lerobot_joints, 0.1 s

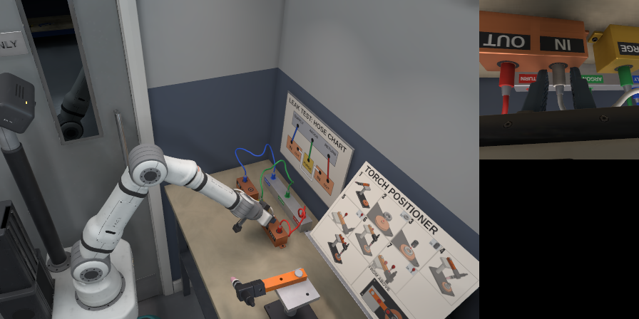R joints -2 27 109 80 15 -95, 702 73 912, 63 27 -73, -39 92 0, 26. Torso joints 407. Camera 261 -825 1975, 25 74 -62, 95 -30 4
{"j1.pos": -1.6, "j2.pos": 27.3, "j3.pos": 108.7, "j4.pos": 79.8, "j5.pos": 14.6, "j6.pos": -95.2, "grip.pos": 23, "t1.pos": 407.1}

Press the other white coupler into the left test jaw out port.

{"j1.pos": -1.4, "j2.pos": 24.7, "j3.pos": 111.0, "j4.pos": 76.1, "j5.pos": 14.9, "j6.pos": -90.5, "grip.pos": 23, "t1.pos": 407.1}
